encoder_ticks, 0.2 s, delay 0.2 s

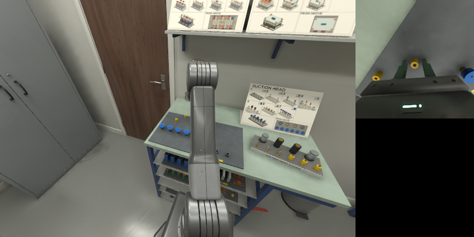R joints -21 53 68 0 59 64, 640 157 906, 0 0 -100, -68 -74 0, 40. Torso joints 480. Base. Camera -87 32 1533, 73 28 -63, 36 -93 0
1806,2651,2822,2050,2718,2772,40,480,0,0,2048

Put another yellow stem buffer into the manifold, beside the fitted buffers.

1806,2647,2822,2050,2722,2772,10,480,0,0,2048
